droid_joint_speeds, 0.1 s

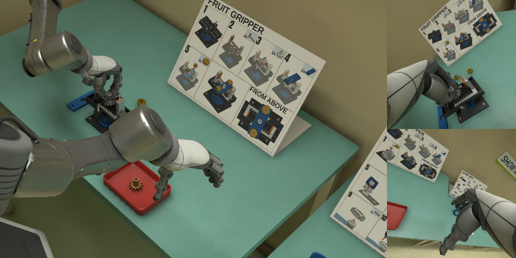R joints -6 111 -28 134 32 -31 80, 471 -457 256, 0 0 -100, 100 0 0, 104, tips 9 -10 133, 25 112 135, 7 113 135, -11 113 131. L joints 55 25 -92 122 18 -110 123, 483 3 111, 5 2 -100, -95 -30 -5, 1, tips 17 -42 134, 26 -58 135, 6 -62 135, -11 -47 60. Torso joints 825. Base. Camera 93 -1075 1132, 38 60 -70, 89 -45 9

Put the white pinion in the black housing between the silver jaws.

[0.00, 0.00, 0.00, 0.00, 0.01, 0.00, -0.01, 0.00, 0.000, 0.000, 0.000, 0.000, 0.000, 0.000, 0.000, 0.000, 0.000, 0.000, 0.000, 0.000, -0.03, -0.01, -0.03, -0.08, -0.05, 0.07, -0.01, 1.00, 0.000, 0.000, 0.010, 0.000, 0.000, 0.000, 0.000, 0.000, 0.000, 0.000, 0.000, 0.000, 0.000, 0.000, 0.000, 0.00]
